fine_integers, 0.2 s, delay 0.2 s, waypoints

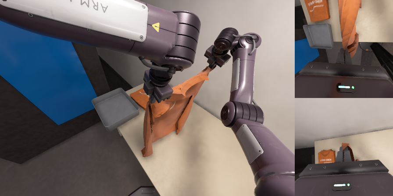R 718 -397 536, 48 -27 -84, -77 -59 -25, 3. L 436 -31 537, 22 14 -97, -85 -46 -26, 3. Base. Head 0 45. Camera 130 -11 851, 71 0 -71, 0 -100 -1
71837,-39706,53586,26419,-14165,8984,260,43568,-3057,53727,-24968,14861,-1762,280,0,0,0,-12,7852

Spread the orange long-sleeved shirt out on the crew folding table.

72558,-39412,55207,26358,-14169,9127,406,43776,-2735,55316,-23698,16702,-1421,107,14,56,3,-13,7847
